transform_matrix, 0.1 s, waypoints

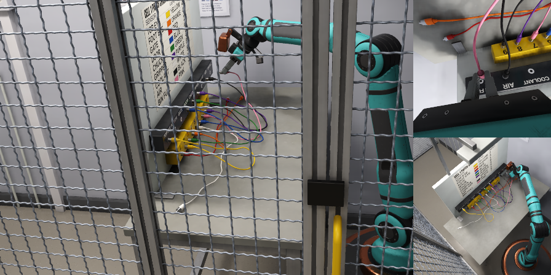R 851 -157 184, 61 26 -75, -39 92 1, 13. Camera -253 1452 901, 54 -70 -47, -82 -57 -9
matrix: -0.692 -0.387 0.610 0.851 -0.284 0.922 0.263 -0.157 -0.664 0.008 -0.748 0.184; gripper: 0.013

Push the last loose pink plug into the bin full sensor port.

matrix: -0.695 -0.368 0.618 0.875 -0.274 0.930 0.246 -0.160 -0.665 0.001 -0.747 0.180; gripper: 0.000
